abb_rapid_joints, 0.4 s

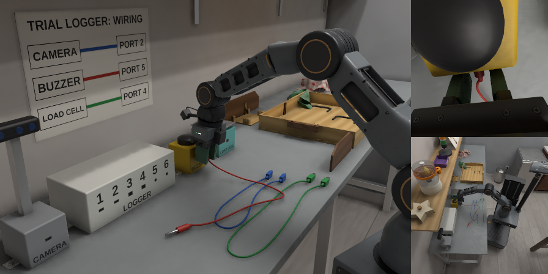R joints 80 41 78 2 53 -10, 165 -560 52, 5 -13 -99, -94 -33 -1, 28. Torso joints 455. Base. Camera 753 266 481, -54 -77 -34, -81 58 0
MoveAbsJ [79.9,41.1,78.2,2.0,52.7,-10.4], vmax, fine, tool0;
g_MoveTo 28.4;
Set_torso [455.0];
Set_base [0.0,0.0,0.0];

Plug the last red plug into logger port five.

MoveAbsJ [79.8,38.2,78.2,1.5,56.0,-9.9], vmax, fine, tool0;
Set_base [0.1,0.0,0.0];
